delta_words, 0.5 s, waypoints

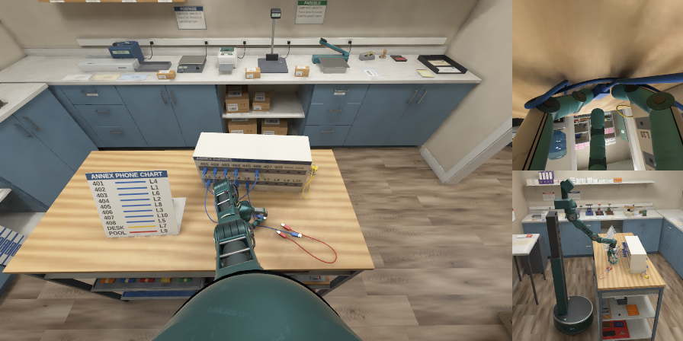R 21 810 415, 69 70 19, 24 -47 85, 27, tips 0 -16 154, 25 14 153, -18 10 153. Base. Head 0 50. Camera 833, 0 77 64, 100 0 0

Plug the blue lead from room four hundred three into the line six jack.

R right 6 away 7 ccw 3 tipright 1 close 1t500499499i500500500m500500500 B500500500
